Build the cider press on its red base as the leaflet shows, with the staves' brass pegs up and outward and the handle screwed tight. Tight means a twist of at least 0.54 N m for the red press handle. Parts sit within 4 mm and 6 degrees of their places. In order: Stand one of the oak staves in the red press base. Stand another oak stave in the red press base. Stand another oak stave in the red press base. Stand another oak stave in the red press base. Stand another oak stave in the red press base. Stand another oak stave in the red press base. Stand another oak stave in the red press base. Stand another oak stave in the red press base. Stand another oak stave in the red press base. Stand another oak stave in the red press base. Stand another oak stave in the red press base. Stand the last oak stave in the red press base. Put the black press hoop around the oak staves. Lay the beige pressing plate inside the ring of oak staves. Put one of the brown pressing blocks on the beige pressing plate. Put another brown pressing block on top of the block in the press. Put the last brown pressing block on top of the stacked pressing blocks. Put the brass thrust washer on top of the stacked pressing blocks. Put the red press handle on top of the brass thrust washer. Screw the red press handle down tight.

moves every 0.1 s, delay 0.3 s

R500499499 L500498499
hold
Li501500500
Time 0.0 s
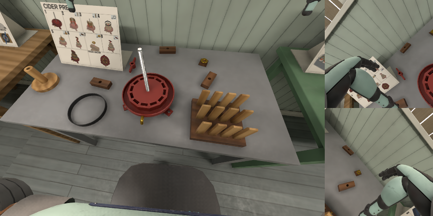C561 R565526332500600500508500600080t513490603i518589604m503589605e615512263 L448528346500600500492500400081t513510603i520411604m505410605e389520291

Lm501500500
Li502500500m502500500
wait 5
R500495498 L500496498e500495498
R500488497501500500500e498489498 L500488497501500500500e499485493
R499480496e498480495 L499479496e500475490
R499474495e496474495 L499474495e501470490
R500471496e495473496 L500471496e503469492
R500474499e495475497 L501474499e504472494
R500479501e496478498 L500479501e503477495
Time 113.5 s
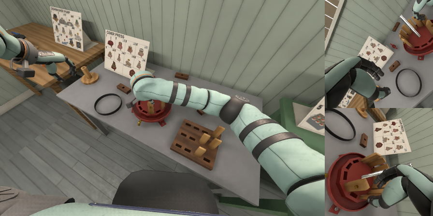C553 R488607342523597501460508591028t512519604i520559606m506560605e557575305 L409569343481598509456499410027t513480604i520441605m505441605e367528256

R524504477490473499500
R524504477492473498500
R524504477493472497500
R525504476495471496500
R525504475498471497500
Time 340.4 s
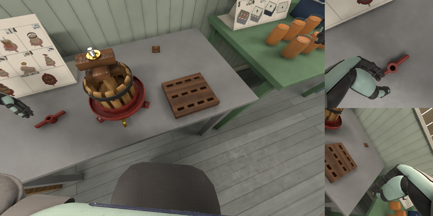C562 R579537313516598507459501591000t510535604i516540605m506538553e626517234 L363594305554563443543422455024t512479605i520443606m506443605e366524251

L540475540511512508500
L542478540512512507500
L545479538513511507500
L547480535513511506500
L549479531513511506500e510503529
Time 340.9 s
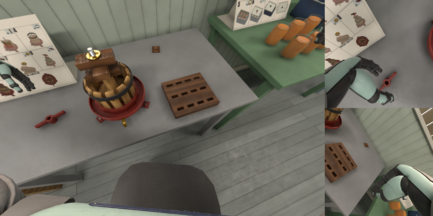C562 R579538313516598506459501591000t510535604i516540605m506538553e626517234 L380579323532579448543439433055t512494605i520427606m506426606e368524257

L551479528514511505500e512499528
L554480524514512505500e513500528
L555480519514512504500e514502528
L556480516514511503500
L556481513514511502500
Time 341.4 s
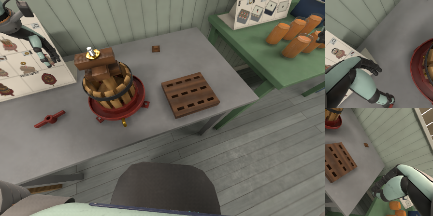C562 R579537313516598507459501591000t510535604i516540605m506538553e625516234 L406568342512593465531463412057t512495605i520427606m506426606e373525272

L554481511514511502500
L550483510513510501500
L541486508511509501500
L530490505508507500500
L518494502505504499500
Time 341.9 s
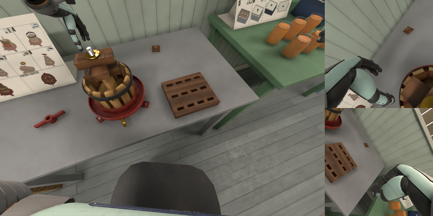C562 R579537313516598507459501591000t510535604i516540605m506538553e625517234 L436558351501599489513489401057t512495605i520427606m506426606e382525286

L506497500
L500498499501500500500
hold
L499499499
hold
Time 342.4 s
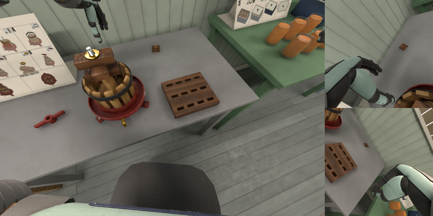C562 R579537313516598507459501591000t510535604i516540605m506538553e625517234 L447555353500600499504499400057t512495605i520427606m506426606e386525290

B500500501
B501500507
B501500518
B502501532
B503501544
B504501554
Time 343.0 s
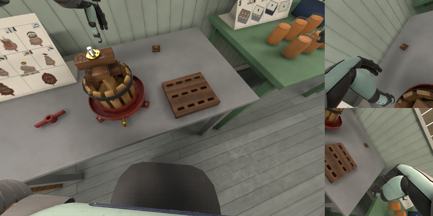C562 R579537313516598507459501591000t510535604i516540605m506538553e625517234 L447555354500600500505500400057t512495605i520427606m506426606e386525290

B505501563
B506502569
B506502573
B505502574
B505502573
